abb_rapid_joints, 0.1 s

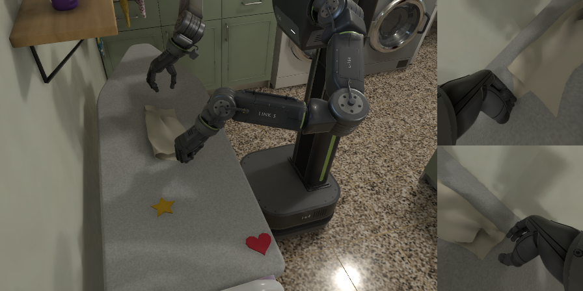R joints 93 -1 -99 76 -122 74 -96, 574 110 965, 0 1 -100, 100 0 0, 35, tips 12 15 104, 17 63 105, 3 64 105, -11 64 102, -23 65 92. L joints 35 61 -36 99 51 -62 28, 558 366 891, 0 0 -100, -100 -1 0, 0, tips 18 -37 67, 14 -40 105, 5 -37 63, -9 -34 56, -19 -32 51. Torso joints 709. Camera 656 1025 1563, -20 -70 -69, -96 28 -1
T_ROB_R: MoveAbsJ [93.3,-0.6,-99.4,75.9,-121.6,74.5,-95.9], vmax, fine, tool0;
T_ROB_R: g_MoveTo 35.2;
T_ROB_R: Set_thumb [12.5,15.5,104.5];
T_ROB_R: Set_index [17.4,63.0,105.3];
T_ROB_R: Set_middle [3.3,63.5,105.4];
T_ROB_R: Set_ring [-10.8,64.2,102.3];
T_ROB_R: Set_little [-23.1,65.5,91.6];
T_ROB_L: MoveAbsJ [35.2,61.4,-36.2,98.6,50.7,-62.2,28.2], vmax, fine, tool0;
T_ROB_L: g_MoveTo 0.0;
T_ROB_L: Set_thumb [17.5,-37.3,67.3];
T_ROB_L: Set_index [14.4,-40.0,104.6];
T_ROB_L: Set_middle [5.4,-36.7,62.7];
T_ROB_L: Set_ring [-8.6,-34.1,55.9];
T_ROB_L: Set_little [-18.8,-32.2,50.5];
Set_torso [709.4];

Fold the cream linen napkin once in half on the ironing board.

T_ROB_R: MoveAbsJ [93.0,-1.1,-99.6,75.2,-121.8,74.2,-95.8], vmax, fine, tool0;
T_ROB_R: g_MoveTo 31.1;
T_ROB_R: Set_thumb [12.5,18.5,104.5];
T_ROB_R: Set_index [17.4,60.0,105.3];
T_ROB_R: Set_middle [3.3,60.5,105.4];
T_ROB_R: Set_ring [-10.8,61.2,102.3];
T_ROB_R: Set_little [-23.1,62.5,91.6];
T_ROB_L: MoveAbsJ [35.7,61.4,-36.1,98.7,51.0,-62.9,28.0], vmax, fine, tool0;
T_ROB_L: Set_thumb [17.5,-37.4,67.3];
T_ROB_L: Set_index [13.4,-46.0,105.6];
T_ROB_L: Set_middle [5.3,-36.2,63.3];
T_ROB_L: Set_ring [-8.7,-33.4,56.3];
T_ROB_L: Set_little [-18.5,-31.8,51.0];
